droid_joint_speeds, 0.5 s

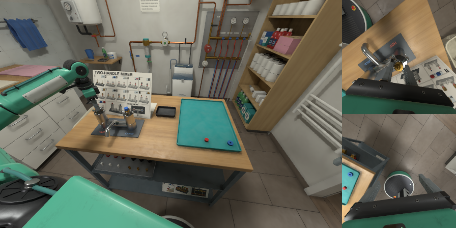R joints 103 82 -81 122 -77 107 -103, 421 -421 1042, 0 0 -100, -57 -82 0, 110. L joints 46 87 -34 99 90 -102 162, 468 596 978, 0 -1 -100, 49 87 -1, 31. Torso joints 561. Base. Camera 134 30 1361, 71 26 -65, 35 -94 0

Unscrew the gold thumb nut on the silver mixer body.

[0.00, 0.00, 0.00, 0.00, 0.00, 0.00, 0.00, 0.00, -0.02, -0.01, 0.01, 0.00, -0.02, 0.00, -1.17, 0.66, -0.001, 0.000, 0.000, 0.000]
